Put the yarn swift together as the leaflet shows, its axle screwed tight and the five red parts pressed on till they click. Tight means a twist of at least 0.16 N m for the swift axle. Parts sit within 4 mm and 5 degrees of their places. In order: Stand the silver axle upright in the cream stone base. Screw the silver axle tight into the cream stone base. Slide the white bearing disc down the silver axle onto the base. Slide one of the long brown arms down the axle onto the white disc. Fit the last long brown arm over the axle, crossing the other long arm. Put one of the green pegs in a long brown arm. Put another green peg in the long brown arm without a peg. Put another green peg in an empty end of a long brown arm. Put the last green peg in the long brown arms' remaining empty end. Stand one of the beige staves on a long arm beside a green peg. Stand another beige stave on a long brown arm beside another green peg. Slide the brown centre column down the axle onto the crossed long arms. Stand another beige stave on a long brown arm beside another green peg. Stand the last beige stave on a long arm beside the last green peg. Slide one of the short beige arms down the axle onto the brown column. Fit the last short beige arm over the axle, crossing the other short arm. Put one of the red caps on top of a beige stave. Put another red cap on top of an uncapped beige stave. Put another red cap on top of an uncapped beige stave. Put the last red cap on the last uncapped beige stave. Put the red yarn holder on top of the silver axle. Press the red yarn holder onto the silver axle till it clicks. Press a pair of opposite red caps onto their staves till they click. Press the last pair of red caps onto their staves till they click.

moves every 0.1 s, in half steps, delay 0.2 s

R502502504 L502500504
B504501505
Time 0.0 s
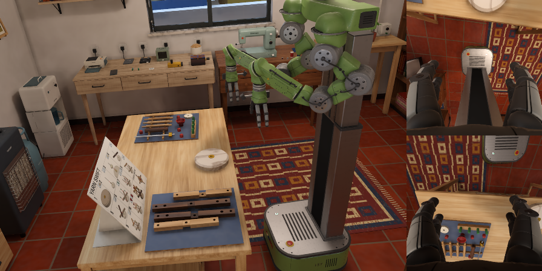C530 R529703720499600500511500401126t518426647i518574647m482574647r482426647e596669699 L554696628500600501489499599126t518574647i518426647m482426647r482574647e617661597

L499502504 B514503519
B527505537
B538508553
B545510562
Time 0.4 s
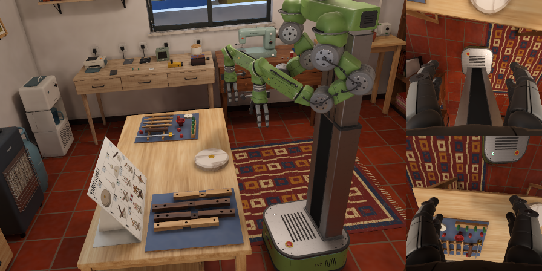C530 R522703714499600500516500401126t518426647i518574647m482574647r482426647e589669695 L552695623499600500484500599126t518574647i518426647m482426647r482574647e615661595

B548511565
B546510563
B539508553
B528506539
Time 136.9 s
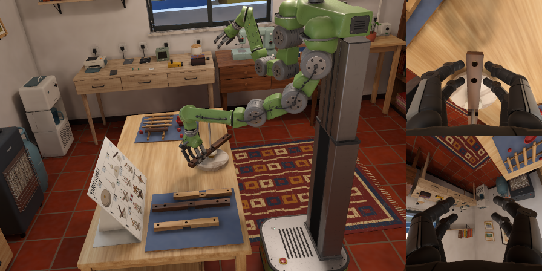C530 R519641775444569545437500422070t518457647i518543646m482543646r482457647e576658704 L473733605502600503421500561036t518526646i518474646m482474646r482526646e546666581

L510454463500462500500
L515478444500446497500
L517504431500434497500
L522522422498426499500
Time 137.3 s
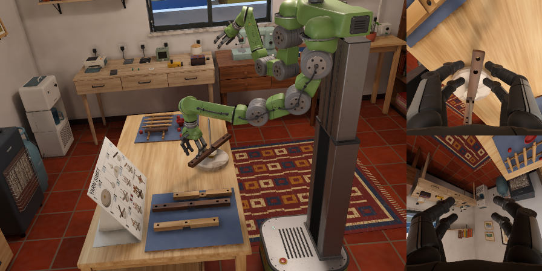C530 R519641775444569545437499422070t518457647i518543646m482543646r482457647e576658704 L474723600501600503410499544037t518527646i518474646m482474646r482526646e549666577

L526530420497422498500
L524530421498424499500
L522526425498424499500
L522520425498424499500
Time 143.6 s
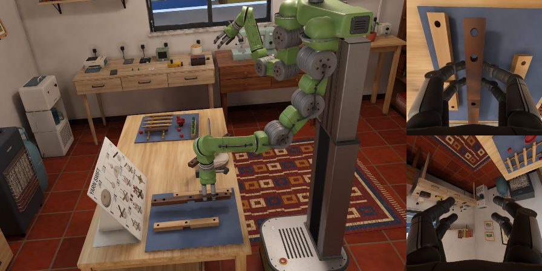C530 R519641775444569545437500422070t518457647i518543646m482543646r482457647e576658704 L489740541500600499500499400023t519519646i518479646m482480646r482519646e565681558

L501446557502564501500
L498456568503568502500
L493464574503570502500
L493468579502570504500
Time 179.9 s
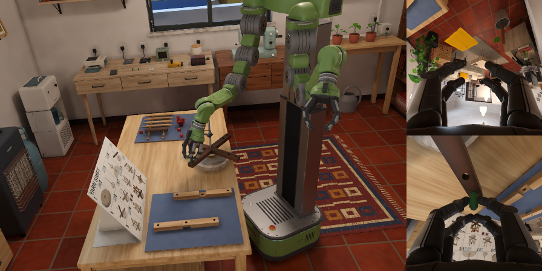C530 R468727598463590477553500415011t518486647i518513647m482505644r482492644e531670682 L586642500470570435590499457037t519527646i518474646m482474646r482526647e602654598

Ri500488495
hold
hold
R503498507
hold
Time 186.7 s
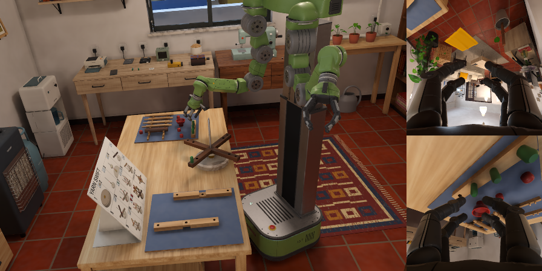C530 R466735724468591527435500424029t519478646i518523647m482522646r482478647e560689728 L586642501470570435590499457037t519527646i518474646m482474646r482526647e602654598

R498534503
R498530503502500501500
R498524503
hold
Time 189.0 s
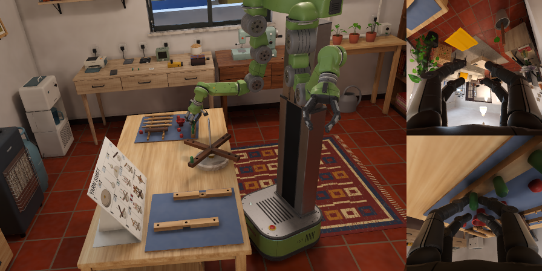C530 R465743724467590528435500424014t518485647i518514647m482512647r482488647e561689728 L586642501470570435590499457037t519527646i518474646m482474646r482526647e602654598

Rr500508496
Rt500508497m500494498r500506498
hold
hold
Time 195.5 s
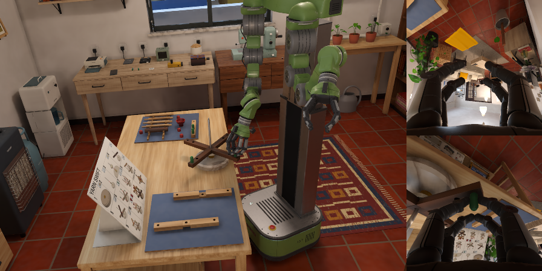C530 R521730605463589475557500418011t518486646i518513647m482507644r482494644e556684700 L586642501470570435590499457037t519527646i518474646m482474646r482526647e602654598

Rt500504498i499495498m500498499r500502499
Rt500501500i500500501m500499500r500501500
Rt500499500i500501500m500501500r500499500
Rt500498500i500501500m500502500r500498500
Rt500498500i500502499m500503500r500497500
Rt500497500i500503500m500503500r500497500
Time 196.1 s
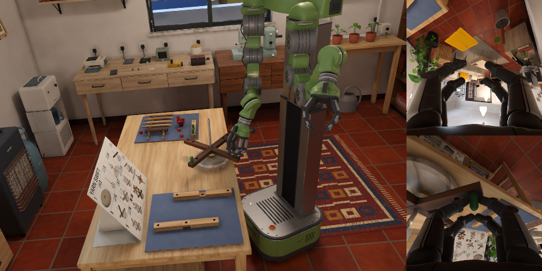C530 R521730605463589475557500418015t518484646i518515647m482508644r482492645e556684700 L586642501470570435590499457037t519527646i518474646m482474646r482526647e602654598

Rt500493500i500508500m500510501r500488501
Rt500495500i500506500m500511501r500488501
Rm500510501r500490501
Rm500506501
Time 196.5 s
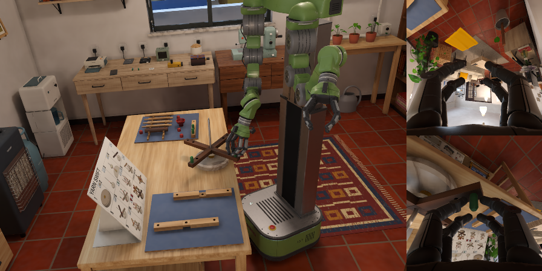C530 R521730605463589475557500418027t518478646i518521647m482516645r482483645e556684700 L586642501470570435590499457037t519527646i518474646m482474646r482526647e602654598

R502490504m500503501r500497501
R501468506
R499450509500502500500
R496444516500506500500
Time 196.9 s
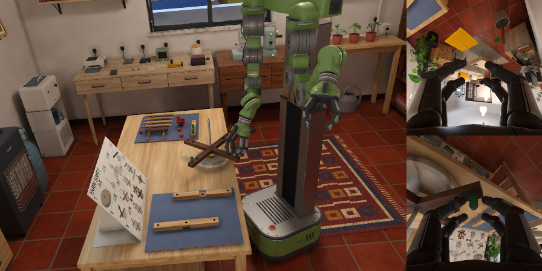C530 R521725605463589474557500418028t518478646i518522647m482522646r482478647e556684700 L586642500470570435590499457037t519527646i518474646m482474646r482526647e602654598

R487450532501514498500
R475464559501522498500
R463488586503528500500
R453508607502534501500
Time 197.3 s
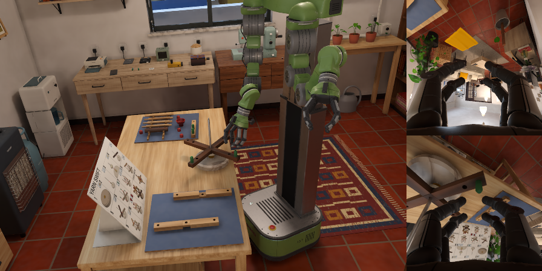C530 R517716614461590479547500412028t518478646i518522647m482522646r482478647e556683702 L586642500470570435590499457037t519527646i518474646m482474646r482526647e602654598

R449524616502538501500
R452534618502540501500
R454538619502542501500
R457536622502544501500
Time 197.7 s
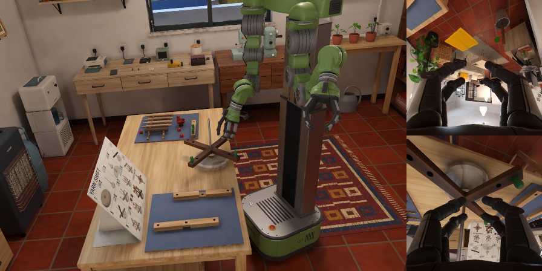C530 R508719634457590488526500404028t518478646i518522647m482522646r482478647e557686715 L586642501470570435590499457037t519527646i518474646m482474646r482526647e602654598

R458532623502546501500
R458528623502548501500
R453520624499550502500
R446512624499552502500
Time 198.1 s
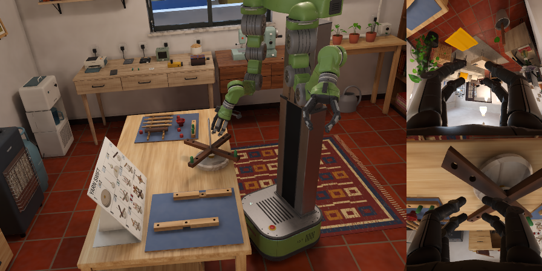C530 R498725662456590504490500400028t518478646i518522647m482522646r482478647e561688728 L586642501470570435590499457037t519527646i518474646m482474646r482526647e602654598

R438504618500550500500
R430496615500548500500
R423490614501546498500
R421488613503544500500
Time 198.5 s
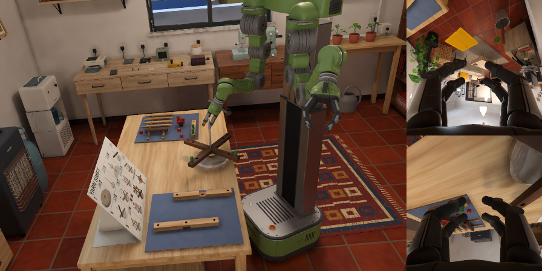C530 R487725683459590516461498408028t518478646i518522647m482522646r482478647e564688731 L586642501470570435590499457037t519527646i518474646m482474646r482526647e602654598

R420496608503540500500
R422508602501538498500
R436526582501532498500
R458544556502524501500
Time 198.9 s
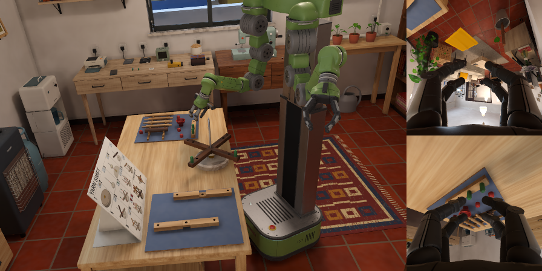C530 R472724704467591526436499423028t518478646i518522647m482522646r482478647e558688726 L586642500470570435590499457037t519527646i518474646m482474646r482526647e602654598

R478554531502514501500
R492550514502508501500
R498538506
R500520503
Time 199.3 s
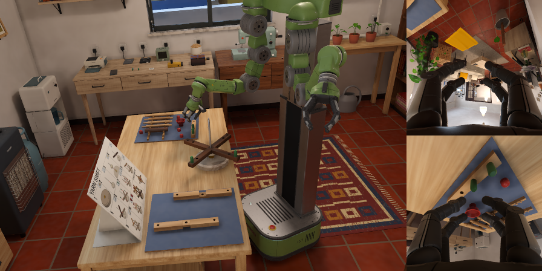C530 R466734712471591531427500432028t518478646i518522647m482522646r482478647e554689725 L586642501470570435590499457037t519527646i518474646m482474646r482526647e602654598

hold
hold
hold
R500512503
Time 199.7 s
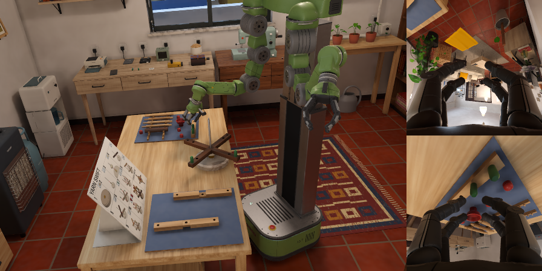C530 R466735712471590531427500432028t518478646i518522647m482522646r482478647e554689725 L586642501470570435590499457037t519527646i518474646m482474646r482526647e602654598

R502520504
R501528506
R501530506
R501528506
R499522504499498502500
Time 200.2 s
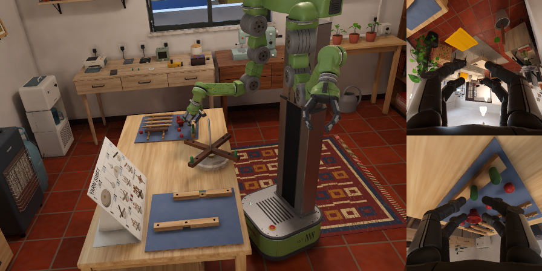C530 R466740712471590531427500432028t518478646i518522647m482522646r482478647e555689725 L586642501470570435590499457037t519527646i518474646m482474646r482526647e602654598

R500514503
hold
hold
hold
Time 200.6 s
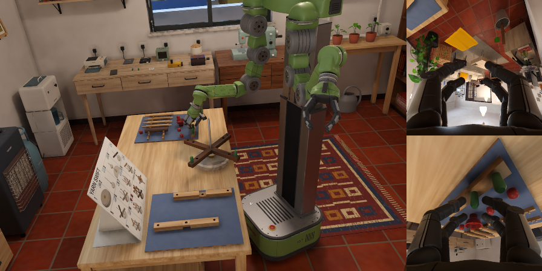C530 R466743712470590531427499431028t518478646i518522647m482522646r482478647e555690726 L586642501470570435590499457037t519527646i518474646m482474646r482526647e602654598

Rt500505500i500495500m500495500r500505500
hold
Ri500495500r500505500
Rt500504500i500494500m500495500r500505500
Rt500504500i500494500m500495500r500505500
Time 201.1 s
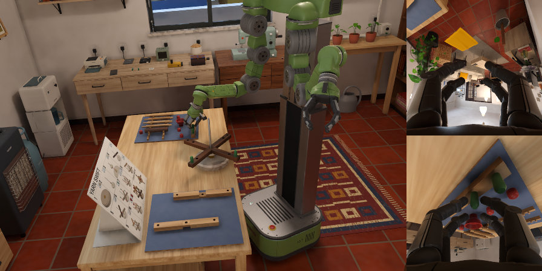C530 R466743712470590531427499431018t518483646i518517647m482518646r482483647e555690726 L586642501470570435590499457037t519527646i518474646m482474646r482526647e602654598

Rt500504500i500494500r500505500
Rt500499500i500499500m500495500r500505500
Rt500502499i500496498m500499499r500502499
Rt500505498i500491496m500494498r500506497
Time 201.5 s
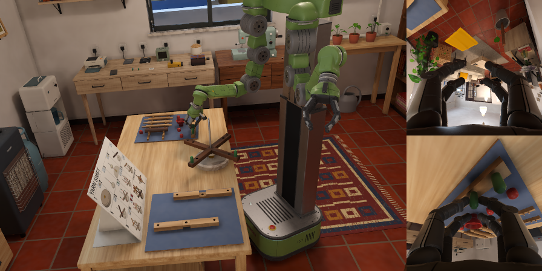C530 R466743712470590531427499431014t518484647i518514648m482512646r482488647e555690726 L586642501470570435590499457037t519527646i518474646m482474646r482526647e602654598

Rt500509497i500488495m500492496r500508496
Rt500508497i500489496m500493497
hold
hold
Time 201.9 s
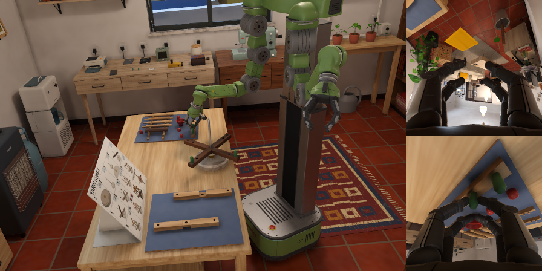C530 R466743712470590531427499431012t518486646i518513647m482507644r482494644e556690726 L586642501470570435590499457037t519527646i518474646m482474646r482526647e602654598

hold
hold
R500504503
hold
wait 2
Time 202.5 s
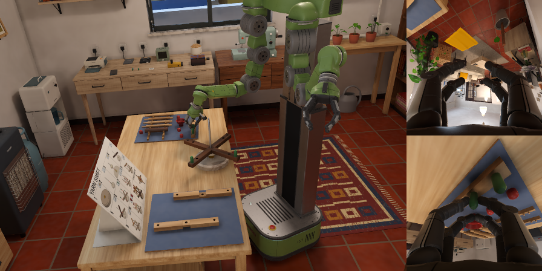C530 R466743712470590531427499431011t518486646i518513647m482507644r482494644e555690726 L586642501470570435590499457037t519527646i518474646m482474646r482526647e602654598

R499490504
R498478503
R498468503
R500468503
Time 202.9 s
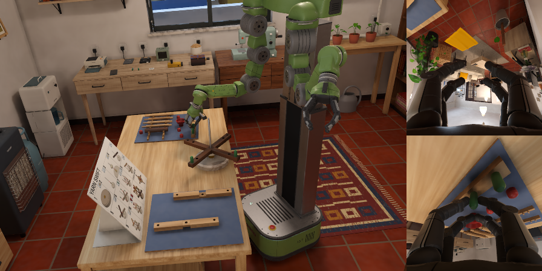C530 R465740712470590531427499431011t518486646i518513647m482507644r482494644e555689726 L586642501470570435590499457037t519527646i518474646m482474646r482526647e602654598

R500480503
hold
hold
R500480503
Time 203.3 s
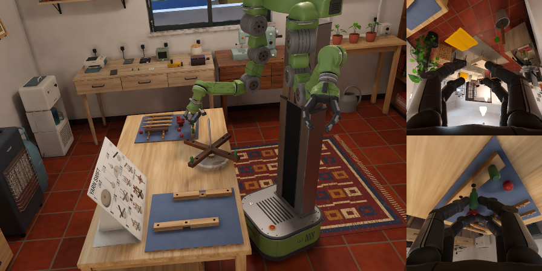C530 R465736712470590531427499431011t518486646i518513647m482507644r482494644e555689725 L586642501470570435590499457037t519527646i518474646m482474646r482526647e602654598

R499456502
R496444492
R491452479
R480478456500498497500
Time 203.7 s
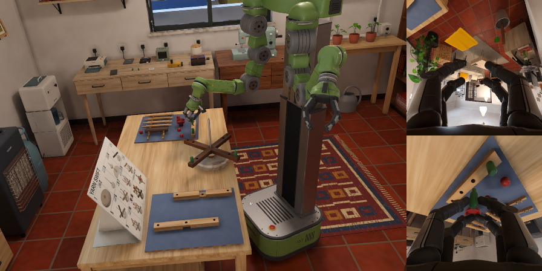C530 R465728711470590530428499431011t518486646i518513647m482507644r482494644e553688725 L586642501470570435590499457037t519527646i518474646m482474646r482526647e602654598

R471506437500494497500
R466510417501486498500
R467496405502476501500
R479468396502470501500
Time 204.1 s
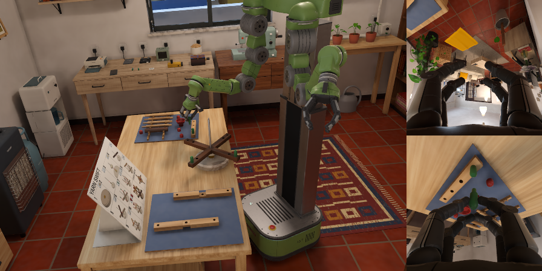C530 R460726698470591530431500428011t518486646i518513647m482507644r482494644e545686719 L586642501470570435590499457037t519527646i518474646m482474646r482526647e602654598

R494444392502470501500
R506434389502474501500
R513444393502480501500
R514466404500484500500
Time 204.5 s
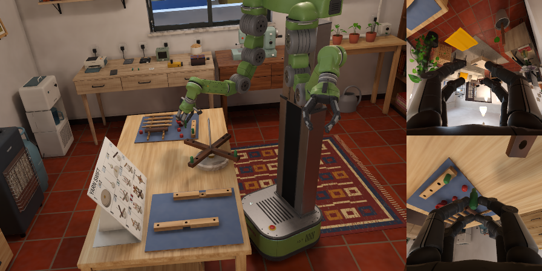C530 R457716675463590525447502415011t518486646i518513647m482507644r482494644e538682709 L586642501470570435590499457037t519527646i518474646m482474646r482526647e602654598

R511490419500486500500
R509522447500490500500
R508544471500494500500
R506552492
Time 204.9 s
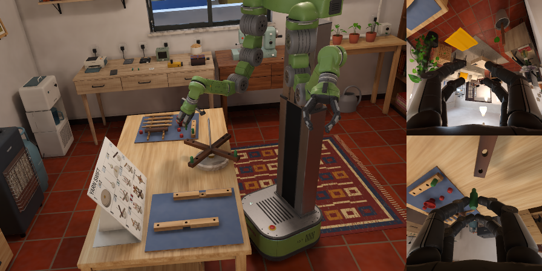C530 R459713657461589523455503411011t518486646i518513647m482507644r482494644e535679701 L586642500470570435590499457037t519527646i518474646m482474646r482526647e602654598

R503544500
R500528503
hold
hold
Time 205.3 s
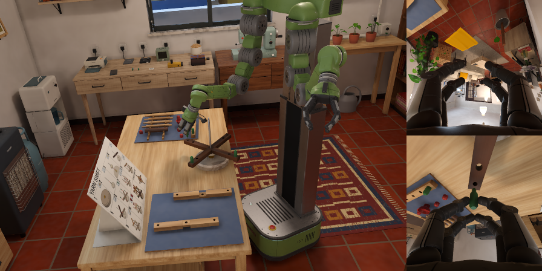C530 R460722655461589522456503410011t518486646i518513647m482507644r482494644e536680701 L586642501470570435590499457037t519527646i518474646m482474646r482526647e602654598

hold
R502508501498500499500
R502514501
R503516502498500499500
R503516502
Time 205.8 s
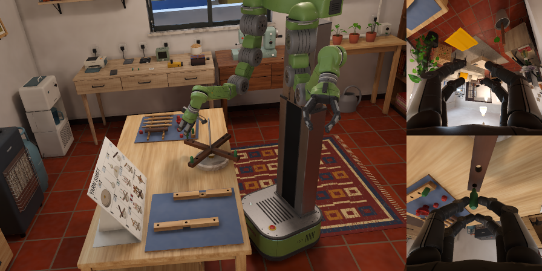C530 R460723655461589522456503410011t518486646i518513647m482507644r482494644e536681701 L586642500470570435590499457037t519527646i518474646m482474646r482526647e602654598

R502516501
R500516503
hold
R502504504
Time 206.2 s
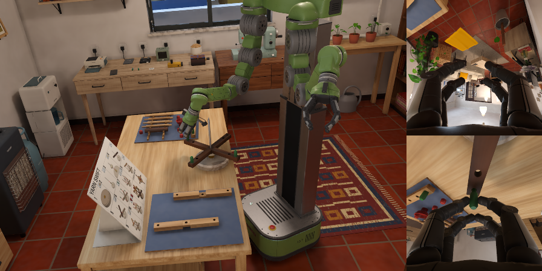C530 R460726655461590521456502410011t518486646i518513647m482507644r482494644e536681701 L586642501470570435590499457037t519527646i518474646m482474646r482526647e602654598

hold
hold
hold
R500502503
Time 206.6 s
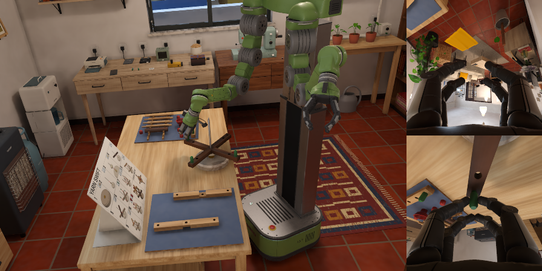C530 R460727655461590521456502410011t518486646i518513647m482507644r482494644e536681701 L586642501470570435590499457037t519527646i518474646m482474646r482526647e602654598

R499506504
R499514504
R499516504
R499510504
hold
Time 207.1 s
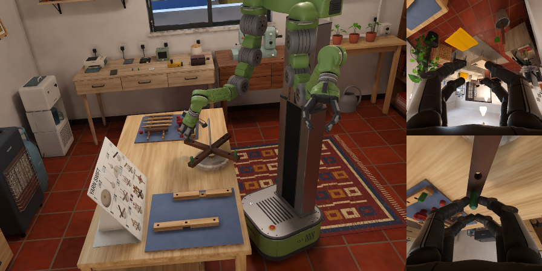C530 R460728655461590521456502410011t518486646i518513647m482507644r482494644e536681701 L586642501470570435590499457037t519527646i518474646m482474646r482526647e602654598

hold
Rt500506498i500493498m500498499r500502499
R500502503t500502500i500497500m500499500r500501500
Rt500499500i500501500m500501500r500499500
Rt500498500m500501500
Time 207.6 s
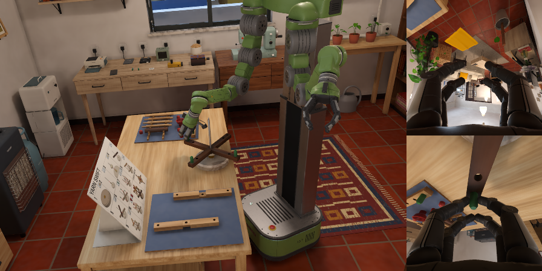C530 R460729655461590521456502410012t518486647i518514647m482507644r482494644e536681702 L586642501470570435590499457037t519527646i518474646m482474646r482526647e602654598

Rt500498499i500502499m500502500r500498500
Rt500498500i500502500m500503500r500497500
Rt500495500i500506500m500508501r500491501
Rt500495500i500507500m500510502r500488502
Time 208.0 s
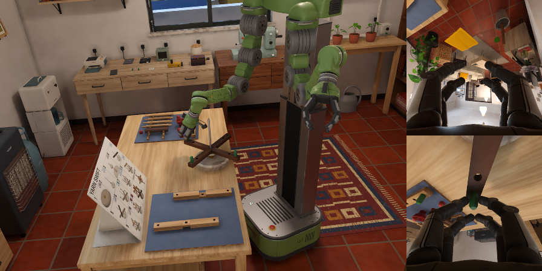C530 R460729655461590521456502410017t518483646i518516647m482509644r482492644e536681701 L586642501470570435590499457037t519527646i518474646m482474646r482526647e602654598

Rt500496500m500510502r500489502
hold
R502498504m500504501r500496501
R502482504
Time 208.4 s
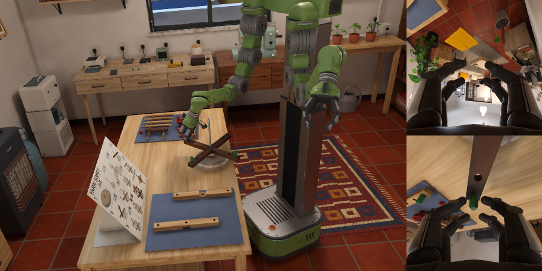C530 R460729655461590521456502410028t518478646i518522647m482520646r482480646e536681701 L586642501470570435590499457037t519527646i518474646m482474646r482526647e602654598

R502462504
R502444504m500501500
R503440510500498500500
R504452522
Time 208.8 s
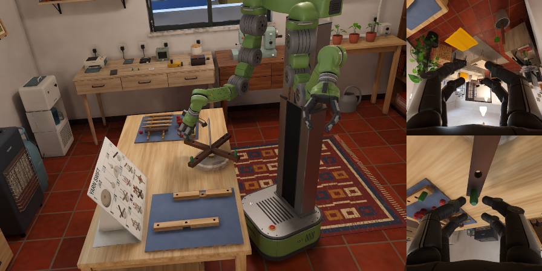C530 R460723655461590521456502410029t518478647i518522647m482522647r482478647e536680701 L586642501470570435590499457037t519527646i518474646m482474646r482526647e602654598

R503474537500496500500
R505506558498496499500
R505530575498494499500
R510542596498492499500
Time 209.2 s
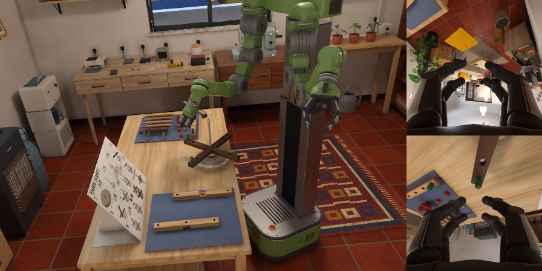C530 R460715660460590519458501409029t518478647i518522647m482522647r482478647e538681706 L586642500470570435590499457037t519527646i518474646m482474646r482526647e602654598

R514538611498490499500
R516522618500490500500
R514508611500490500500
R509508590500492500500
